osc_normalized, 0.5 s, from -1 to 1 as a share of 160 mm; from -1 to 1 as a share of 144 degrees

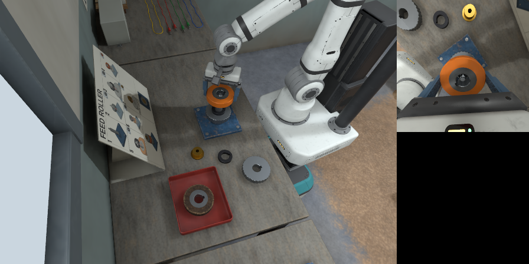R 381 -69 155, 0 0 -100, 78 -62 0, 99. Base. Camera 709 458 806, -24 -52 -82, -91 40 1

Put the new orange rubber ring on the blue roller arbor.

[0.004, -0.001, -0.064, 0.000, 0.000, -0.002, -0.55, 0.000, 0.000, 0.000]
